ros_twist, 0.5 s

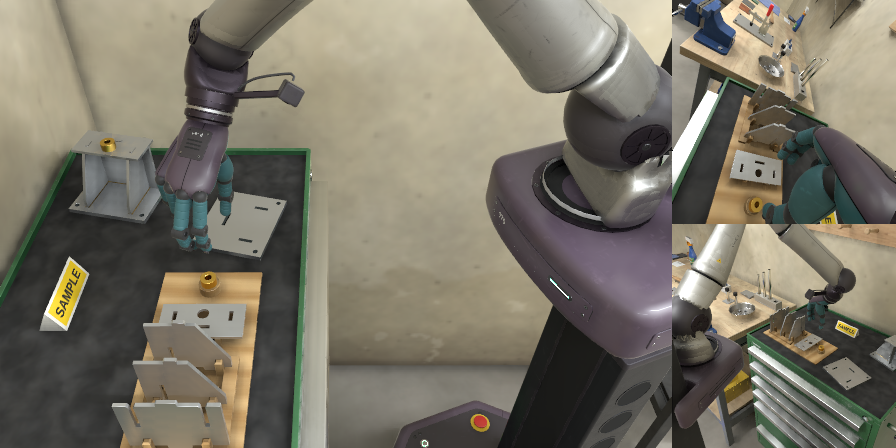R 483 -200 159, 0 0 -100, 65 76 0, 56, tips 15 11 124, 24 81 126, 6 83 125, -10 40 66, -21 39 59. Base. Camera 540 406 720, -26 -68 -69, -94 35 0

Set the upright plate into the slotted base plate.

twist: {linear: {x: 0.080, y: 0.158, z: 0.005}, angular: {x: 0.01, y: 0.00, z: 0.30}}
gripper: {position: 0.040}
thumb: {thumb_x: 0.000, thumb_y: 0.012, thumb_z: -0.001}
index: {index_x: 0.000, index_y: -0.007, index_z: 0.000}
middle: {middle_x: 0.002, middle_y: -0.015, middle_z: -0.001}
ring: {ring_x: 0.000, ring_y: 0.000, ring_z: 0.000}
little: {little_x: 0.000, little_y: 0.000, little_z: 0.000}
cmd_vel: {linear: {x: 0.000, y: 0.000}, angular: {z: 0.000}}
